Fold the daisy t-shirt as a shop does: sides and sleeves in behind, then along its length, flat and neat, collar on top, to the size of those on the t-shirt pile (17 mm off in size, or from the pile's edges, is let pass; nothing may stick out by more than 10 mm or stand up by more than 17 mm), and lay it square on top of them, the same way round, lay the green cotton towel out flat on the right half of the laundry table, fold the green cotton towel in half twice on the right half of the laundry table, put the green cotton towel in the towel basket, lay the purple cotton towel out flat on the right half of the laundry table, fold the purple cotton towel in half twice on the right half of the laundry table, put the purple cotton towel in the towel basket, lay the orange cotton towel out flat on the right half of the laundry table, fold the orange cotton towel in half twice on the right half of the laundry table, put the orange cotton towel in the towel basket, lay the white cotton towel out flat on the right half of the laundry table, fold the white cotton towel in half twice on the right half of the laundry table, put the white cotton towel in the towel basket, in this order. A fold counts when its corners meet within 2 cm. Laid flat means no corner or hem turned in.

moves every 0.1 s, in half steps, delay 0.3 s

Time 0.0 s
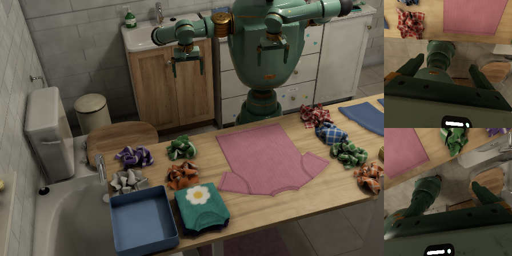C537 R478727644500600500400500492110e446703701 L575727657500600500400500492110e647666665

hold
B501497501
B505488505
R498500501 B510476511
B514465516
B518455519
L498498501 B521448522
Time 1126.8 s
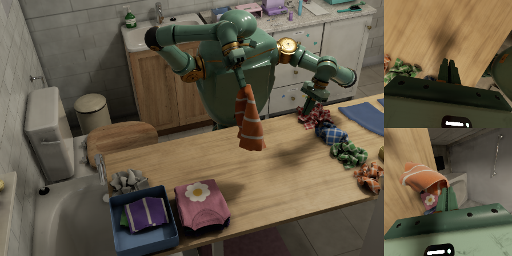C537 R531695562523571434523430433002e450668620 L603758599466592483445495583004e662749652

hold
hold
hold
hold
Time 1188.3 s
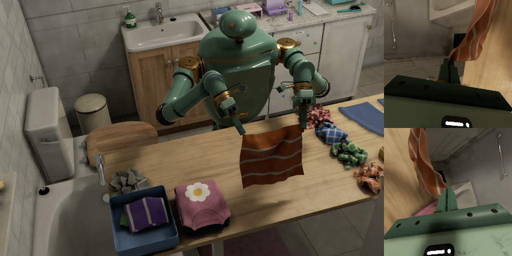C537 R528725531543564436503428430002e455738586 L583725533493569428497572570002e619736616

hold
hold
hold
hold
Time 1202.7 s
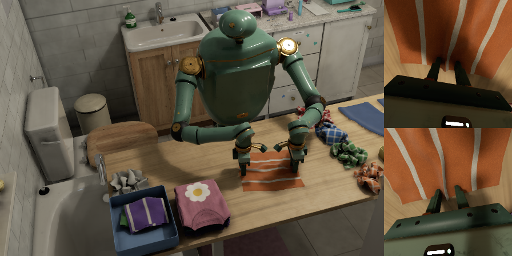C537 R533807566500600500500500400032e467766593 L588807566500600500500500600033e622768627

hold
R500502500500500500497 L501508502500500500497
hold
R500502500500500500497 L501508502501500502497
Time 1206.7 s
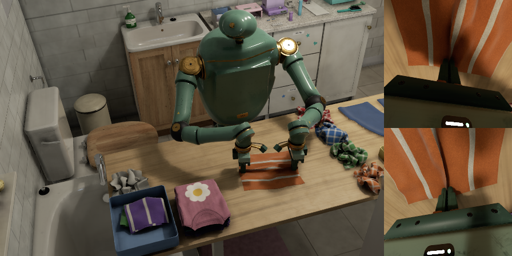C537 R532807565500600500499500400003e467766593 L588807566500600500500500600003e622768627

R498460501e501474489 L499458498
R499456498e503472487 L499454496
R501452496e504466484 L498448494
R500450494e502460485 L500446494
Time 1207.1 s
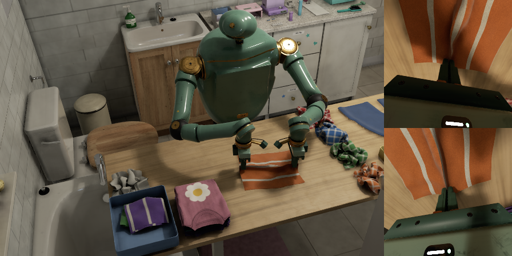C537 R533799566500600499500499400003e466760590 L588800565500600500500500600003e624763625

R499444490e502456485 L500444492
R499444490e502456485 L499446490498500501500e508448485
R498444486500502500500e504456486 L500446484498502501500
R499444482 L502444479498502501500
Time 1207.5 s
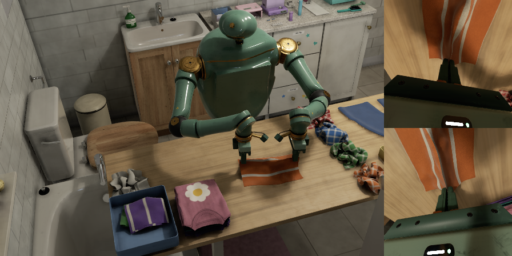C537 R533790564500600499500499400003e467754587 L588791564500600500500500600003e625756623

R500446477498502501500 L503446474498502501500
R501458473496502501500 L505456467496502499500
R503470468494504500500 L505468459494504500500
R505480465494504500500 L503482458492504500500
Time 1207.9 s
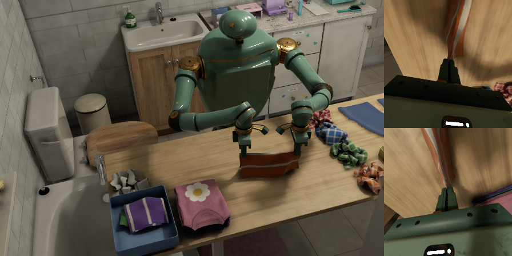C537 R532778561500600499499499400003e467745585 L588779561500600499501501600003e625746619

R505488467494502500500 L501490460492502500500
R503492474494502500500 L502496468494502500500
R501498481 L500500477
R499500490 L499500488
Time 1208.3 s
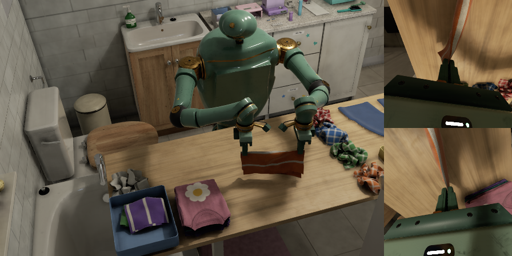C537 R533772554500600496496496400003e470739583 L589772552499600496503504600003e620740616

R499500498498500501500
L501498502498500499500
R501498502
hold
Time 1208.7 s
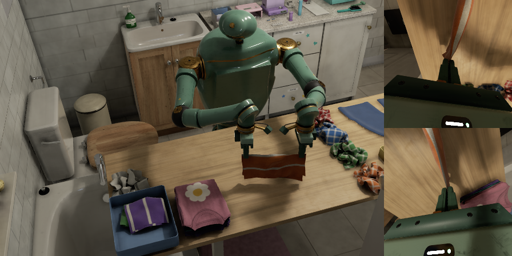C537 R533771550500600494495494400003e472739583 L589772547499600494504506600003e615739615

L500500500
hold
hold
hold
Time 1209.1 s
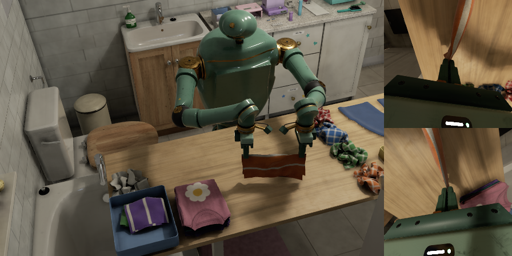C537 R533771550499600493495493400003e472739583 L589772547500600493504507600003e615739615

hold
hold
hold
hold
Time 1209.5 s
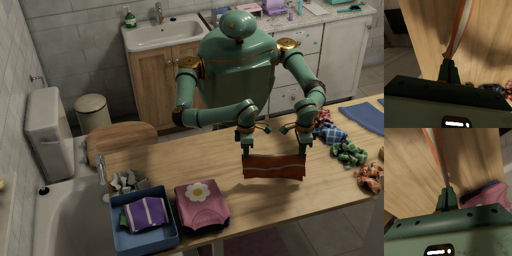C537 R533771550499600493496493400003e472739583 L589772547500600493504507600003e615739615

R498506501 L501502502
R498512501498500501500e499522504 L501508504
R499520502e499526504 L501514504498500501500
R500524506496500501500 L501516504
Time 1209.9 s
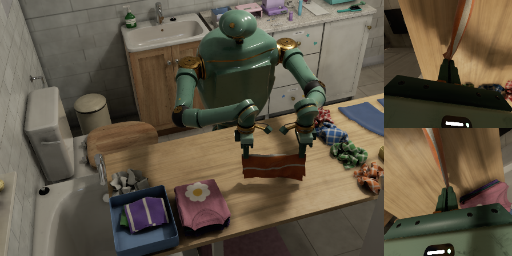C537 R533771550499600493496493400003e472739583 L589772547500600493504507600003e615739615

R498522509494502500500 L500516508496502501500
R499518511494502500500 L497514513
R500514516492502500500 L499510517494502500500
R500512521490502501500 L500506516494502500500
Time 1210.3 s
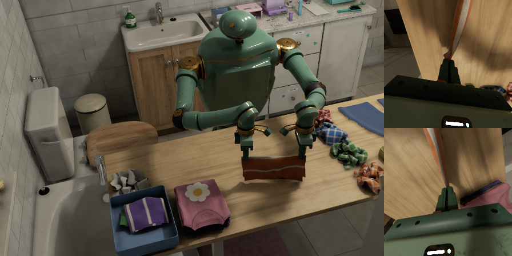C537 R533775550499600492496491400003e471744584 L589775548500600492504508600003e616742615

R501508525490502501500 L502504520494502502500
R501504525492502500500 L500502521494502502500
R502502520494502500500 L500502516496502501500
R500500515496502501500 L501500510498502501500
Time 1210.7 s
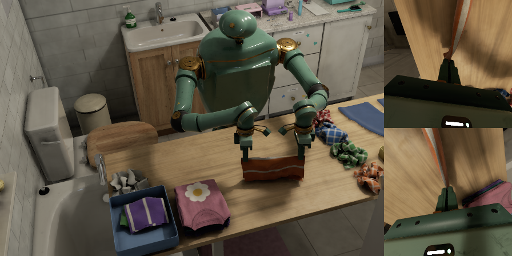C537 R533778553499599485494485401003e469747585 L589777550500599488505512599003e621747618

R500498508 L500498506
R499498504498500501500
R501498502
L500500500
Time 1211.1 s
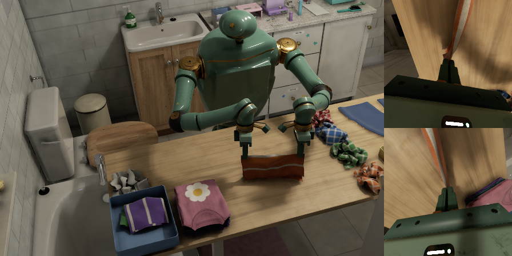C537 R534779557498598480493480402003e467747585 L589778554498599485506515599003e625749620

hold
hold
hold
R499502504498502501500 L501502502498502499500
R498504509494504500500 L501508502496504499500
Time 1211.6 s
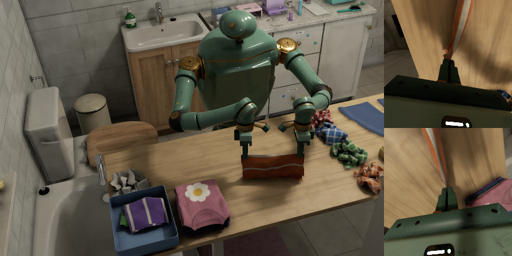C537 R534779558498598479493479402003e467747585 L589778554498599485507515599003e625749620

R499506513492506500500 L500514500496506501500
R500508516492508500500 L500516500496508501500e496526507
R501510518490508501500 L498516501494508500500
R501510518490506501500 L499516502492506500500
R500508516492506502500 L499514502492506500500
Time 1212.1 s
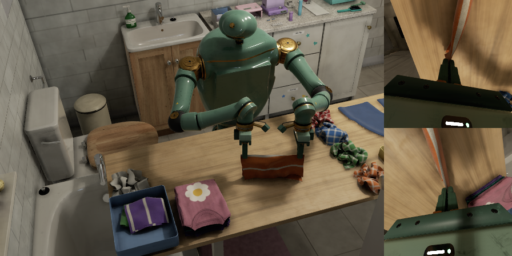C537 R533780559497597476490476404003e467747585 L589780554498599483509517598003e626751621

R500510516494506502500 L499514504494506502500
R501508512494506502500 L499510502496506501500
R502506508496504501500 L499504502
L499502502498502501500
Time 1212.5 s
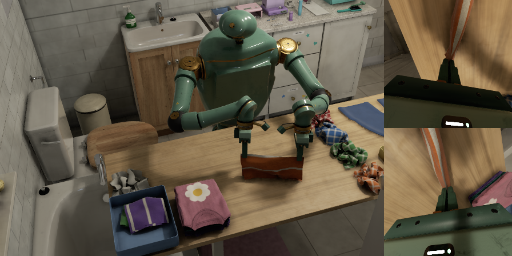C537 R534782563495595469485469406003e466748585 L589783554497598478514522596003e626757623

hold
hold
hold
hold
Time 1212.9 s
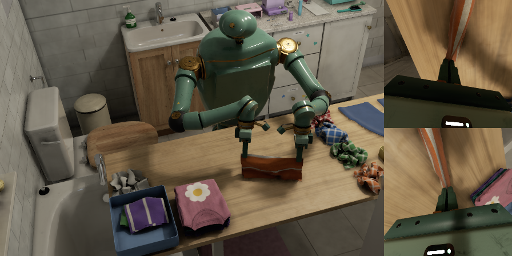C537 R534784564493594467483466407003e467747585 L589785554495597476517524596003e627759624

hold
R500498506498502501500
R501496510498506501500 L501498502500502500500
R504492515498508499500 L501498502500506500500
R505490519498508501500e509488495 L502500501500508500500
R505492519498510501500 L500500500500506500500
R505496519498512501500 L500500500500506500500
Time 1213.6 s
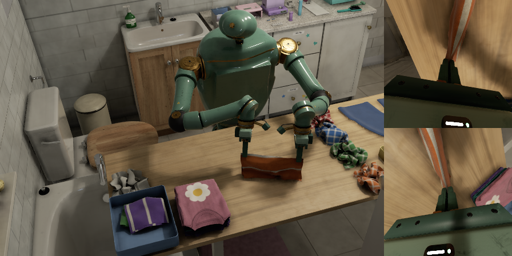C537 R534784565493594466481465408003e467746585 L589785554495597476518524595003e627759624

R506498521498512501500 L498500501499508498500
R506500521498510501500 L499500502499508498500
R504500515498508501500 L501500502500506500500
R501500510498506501500
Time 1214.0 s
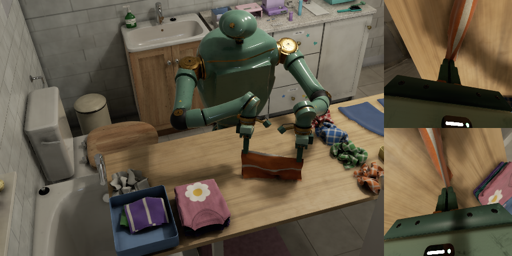C537 R535782569490593465475464410003e470743584 L589785554494597477522524594003e627759625

hold
R501498504
hold
hold
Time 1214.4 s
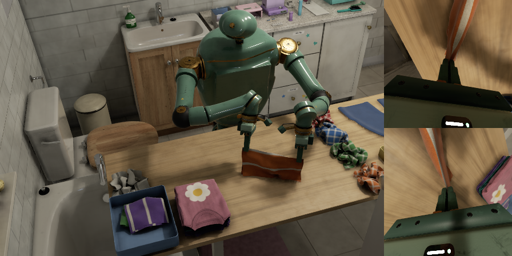C537 R536782572487593465469462413003e472740583 L589785554493597477527524593003e627760625

hold
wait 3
R501506504498500501500 L500504508496500501500
R503512510496498501500 L502510514494500502500
R504518515492498502500 L505516519492500502500
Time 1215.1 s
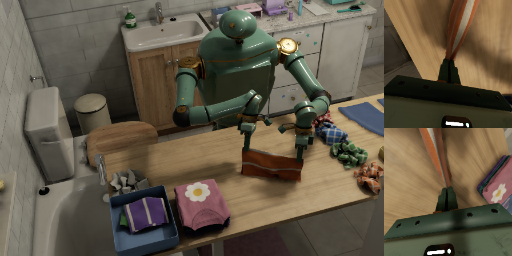C537 R537782573487593465469462413003e472740583 L589785554493597477526524593003e627760625

R505522519490498503500 L506516521490500503500
R505526519490496503500 L506520523490498503500
R505526519491496505500 L507522525488498503500
R505526517493496504500 L508524523488498503500
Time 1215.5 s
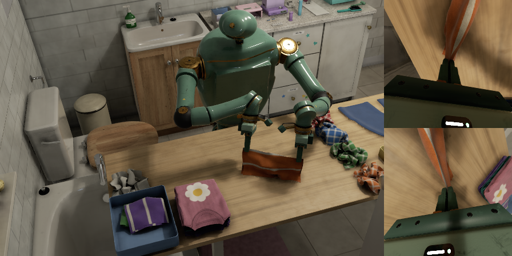C537 R537785575487591461470458414003e473741583 L590788557492596472526529592003e629763628

R504524515492496502500 L508522521490500503500
R504526515490496501500e515502500 L505520519492500502500
R506528515490496503500 L505518519490500503500
R506524513490496503500 L503518520490500503500
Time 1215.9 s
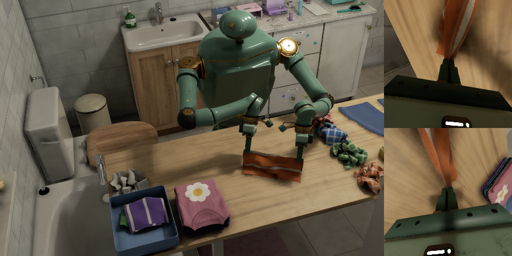C537 R539791578485588455474453416003e477743583 L592793562490593465524537590003e634770635

R506522513490496503500 L503518520490500503500
R504522513492496502500 L502518516490500503500
R503522512492496502500 L504518515490500503500
R503520512494494502500 L504516513492500502500
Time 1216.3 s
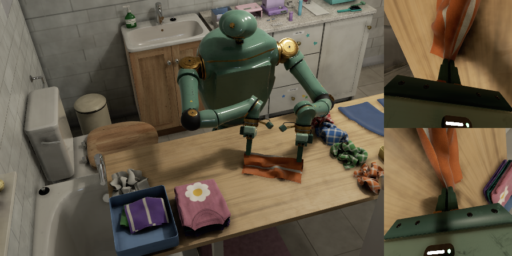C537 R540797581485584448477446419003e480744583 L593797566489590458523543587003e637776642

R503518510494496502500 L506514513494500502500
R500512506496496501500 L505512509494500502500
R499508504496496501500 L502508508494500502500
R499504502
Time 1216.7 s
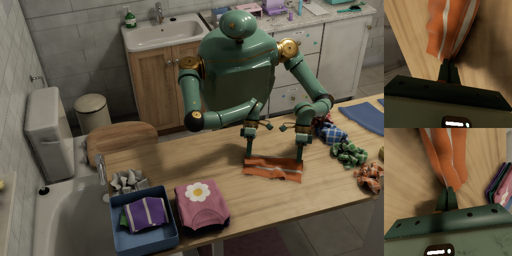C537 R541802583486581443481442421003e483747584 L594801569487587453523549584003e639780649

L501500502
hold
hold
hold
